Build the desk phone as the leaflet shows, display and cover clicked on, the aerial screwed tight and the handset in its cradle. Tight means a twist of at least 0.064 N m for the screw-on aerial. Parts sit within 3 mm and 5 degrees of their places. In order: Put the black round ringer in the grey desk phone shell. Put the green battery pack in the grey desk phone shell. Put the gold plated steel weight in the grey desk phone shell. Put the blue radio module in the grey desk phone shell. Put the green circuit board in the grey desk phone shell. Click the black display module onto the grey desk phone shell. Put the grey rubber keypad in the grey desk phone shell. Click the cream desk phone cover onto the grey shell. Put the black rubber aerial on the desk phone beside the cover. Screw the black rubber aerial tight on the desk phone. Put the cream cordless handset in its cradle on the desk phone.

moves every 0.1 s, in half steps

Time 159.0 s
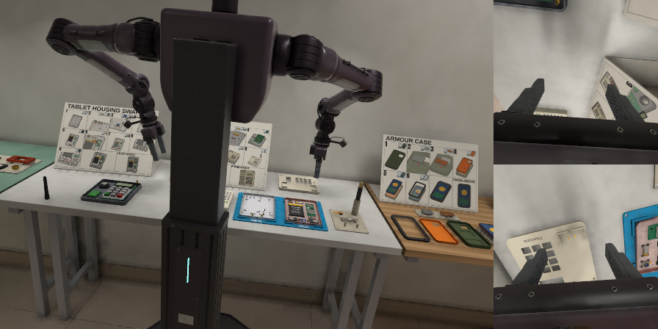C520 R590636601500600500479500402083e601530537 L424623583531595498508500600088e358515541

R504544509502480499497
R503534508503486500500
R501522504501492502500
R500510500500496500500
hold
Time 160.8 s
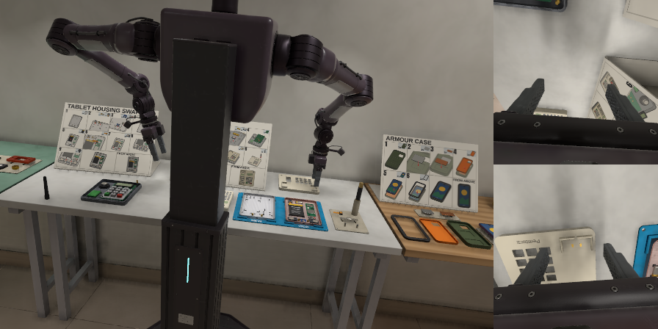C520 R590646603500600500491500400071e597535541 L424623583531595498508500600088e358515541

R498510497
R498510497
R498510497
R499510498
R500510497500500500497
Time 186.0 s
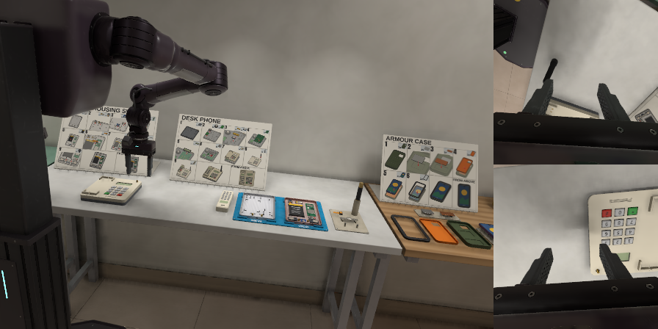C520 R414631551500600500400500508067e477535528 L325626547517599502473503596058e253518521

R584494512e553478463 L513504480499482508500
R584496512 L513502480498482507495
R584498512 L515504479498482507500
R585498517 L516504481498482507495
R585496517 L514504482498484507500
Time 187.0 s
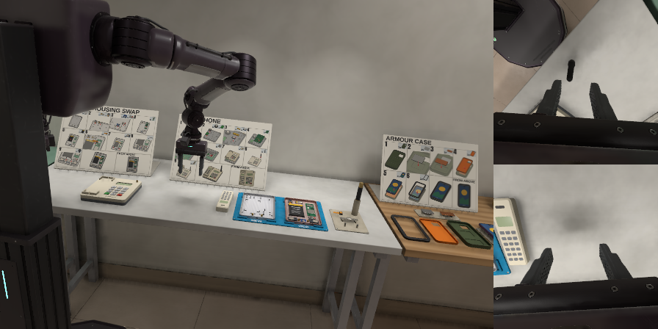C520 R460630560500600500400500508067e498526507 L332629538502600501442501581040e263524536

R542498506 L510502480498484507500
R521500502 L506502488
L502500496
L499500498500500500500
hold
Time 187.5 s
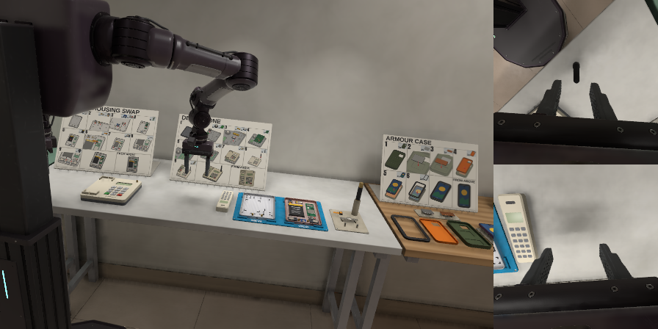C520 R464630561500600500400500508067e499525505 L333630536500600500438500578040e267526540

hold
hold
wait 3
L498512497500500500495
L496528498
L497542500
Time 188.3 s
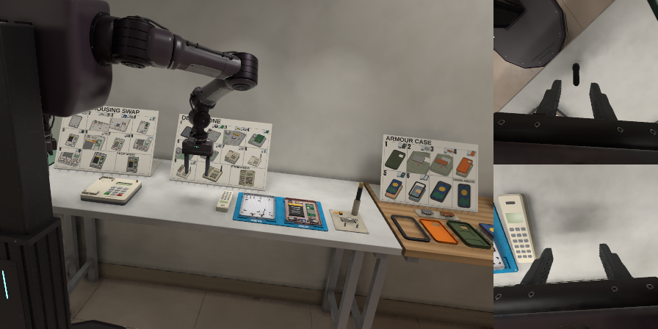C520 R464630561500600500400500508067e499525505 L333633536500600500438500578040e267527540

L497550500e512518509
L499550498502500499495e516518511
L500548500
R499498498 L499542498
L499536496
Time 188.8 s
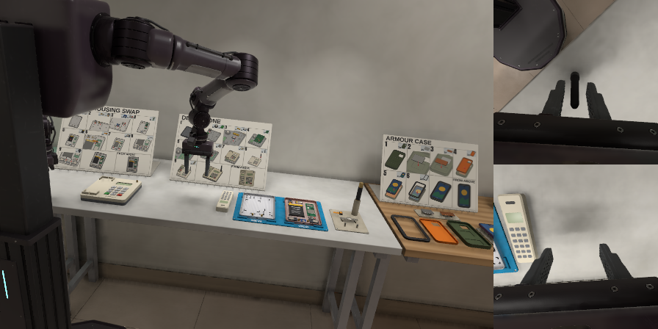C520 R464630561500600500400500508067e499525505 L333646536500600500438500578030e270533542

L499526496
L500518497
L500510497
hold
hold
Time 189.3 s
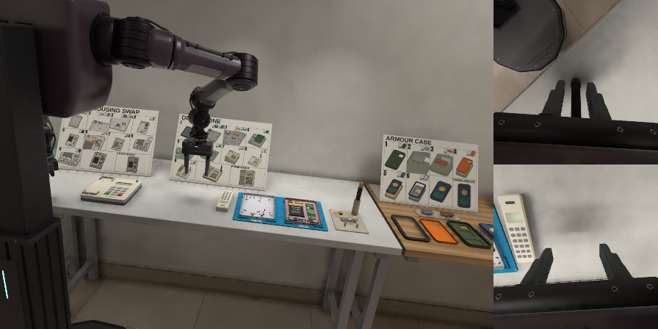C520 R464630561500600500400500508067e499525505 L333651535500600500438500578030e272535542

hold
L500498500500500500495
hold
hold
L500500500
hold
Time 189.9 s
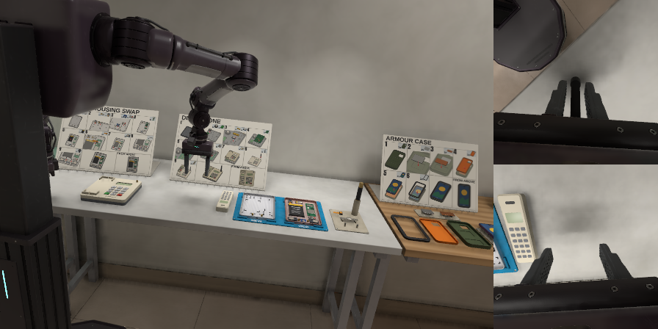C520 R464630561500600500400500508067e499525505 L333651536500600500438500578025e272535542

L500500497500500500495
hold
L499498498
L499498498500500500495
hold
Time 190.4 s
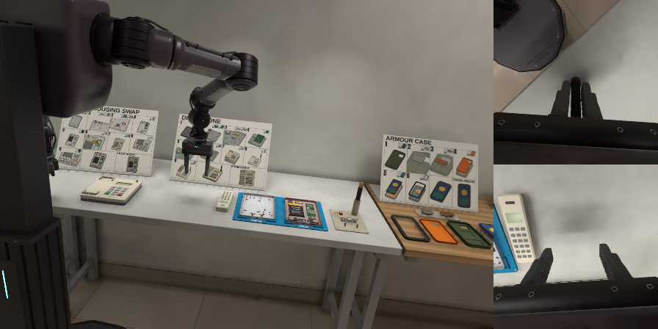C520 R464630561500600500400500508067e499525505 L333651536500600500438500578015e272535542

L499500498500500500495
hold
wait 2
L502490499500500500496
L502478499500498500500
L503464500500496500500
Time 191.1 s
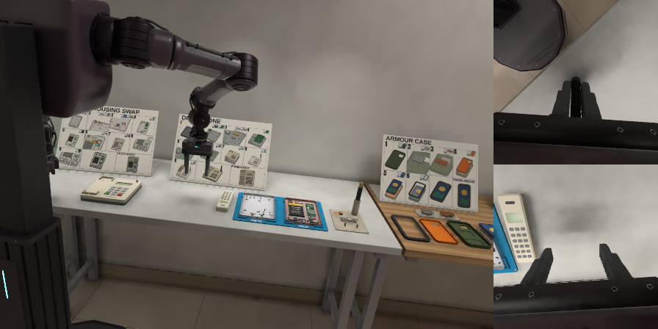C520 R464630561500600500400500508067e499525505 L333648536500600500437500578013e271534542

L508456501500494500500
L522452509500490500500
L534454515501484502500e524490529
L544464522501482502500
L549476526500484500500
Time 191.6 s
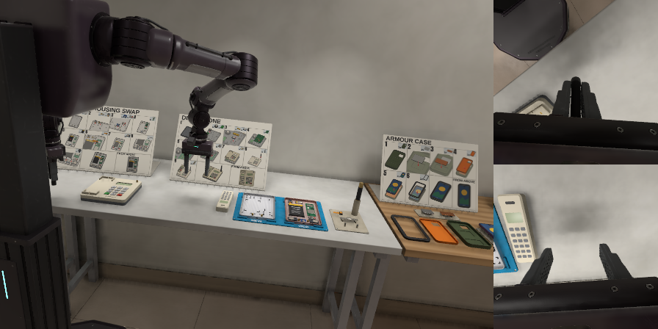C520 R464630561500600500400500508067e499525505 L340637539500600500429499570013e275532546

L551484529500484500500
L554488530500482500500
L554492530500484500500
L553498528500484500500
L554500530500484500500
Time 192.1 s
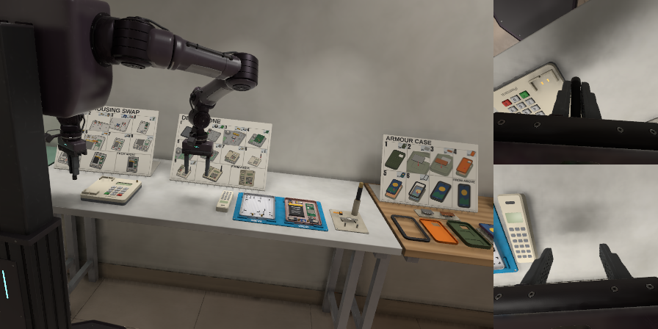C520 R464630561500600500400500508067e499525505 L355634548499600500418499558013e288535555

L554500530500484500500e553506525
L553500531500484500500e554504522
L554500530502484499500e550508517
L552500526502484499500e550512513
L550498527502484499500e548508511
